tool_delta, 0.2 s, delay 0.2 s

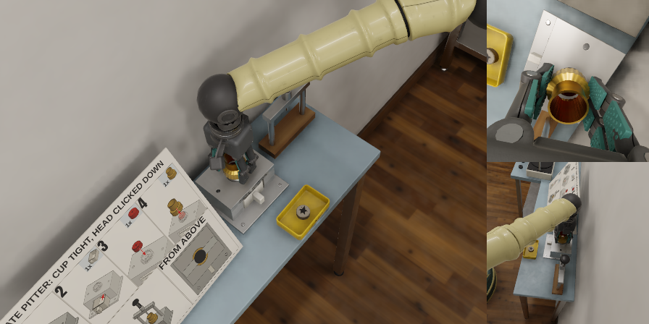R -105 1012 585, 0 100 0, -84 0 55, 50. Camera 1118, -7 86 50, 100 9 0

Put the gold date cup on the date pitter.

R500500503500500500494
